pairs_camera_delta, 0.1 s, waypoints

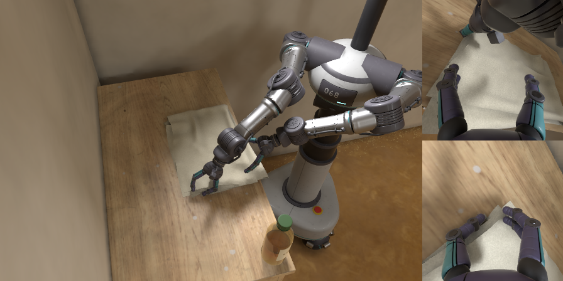R -32 143 1028, -52 80 29, -86 -50 -14, 22, tips 0 -15 95, 8 18 97, -8 18 97. L 90 43 1053, -87 40 27, -35 -91 24, 83, tips 0 49 96, 8 -48 97, -8 -48 97. Camera 1790, 0 -62 -78

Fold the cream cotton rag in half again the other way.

R: position x=-18 y=+5 z=+0 rotation rx=-0.1 ry=+0.3 rz=-0.2 grip=+10 thumb thumb_x=+0 thumb_y=-10 thumb_z=+3 index index_x=+0 index_y=+1 index_z=+0 middle middle_x=+0 middle_y=+0 middle_z=+0 | L: position x=-3 y=+2 z=+0 rotation rx=+0.0 ry=+0.8 rz=+0.3 thumb thumb_x=+0 thumb_y=+0 thumb_z=+0 index index_x=+0 index_y=+0 index_z=+0 middle middle_x=+0 middle_y=+0 middle_z=+0
